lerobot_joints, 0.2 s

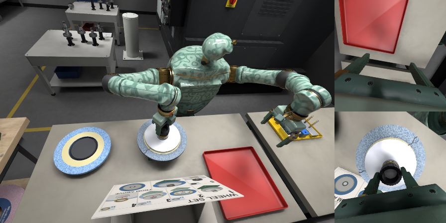R joints 136 61 -96 113 -116 131 -32, 457 -294 165, -1 -1 -100, -62 79 0, 57. L joints 135 23 -97 65 -115 134 81, 594 165 231, -2 -1 -100, -100 6 2, 110. Torso joints 184. Base. Camera 849 -418 731, -64 22 -74, 21 97 10
{"right_j1.pos": 136.2, "right_j2.pos": 60.7, "right_j3.pos": -95.7, "right_j4.pos": 112.8, "right_j5.pos": -115.7, "right_j6.pos": 131.0, "right_j7.pos": -31.9, "right_grip.pos": 52, "left_j1.pos": 135.3, "left_j2.pos": 23.3, "left_j3.pos": -97.2, "left_j4.pos": 65.5, "left_j5.pos": -115.2, "left_j6.pos": 133.7, "left_j7.pos": 80.7, "left_grip.pos": 100, "t1.pos": 183.8, "forward.pos": 0.0, "left.pos": 0.0, "turn_left.pos": 0.0}

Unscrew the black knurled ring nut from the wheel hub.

{"right_j1.pos": 138.0, "right_j2.pos": 60.3, "right_j3.pos": -98.1, "right_j4.pos": 112.2, "right_j5.pos": -113.6, "right_j6.pos": 128.5, "right_j7.pos": -59.9, "right_grip.pos": 43, "left_j1.pos": 135.2, "left_j2.pos": 23.3, "left_j3.pos": -97.3, "left_j4.pos": 65.2, "left_j5.pos": -115.2, "left_j6.pos": 133.7, "left_j7.pos": 80.5, "left_grip.pos": 100, "t1.pos": 183.7, "forward.pos": 0.0, "left.pos": 0.3, "turn_left.pos": 0.0}
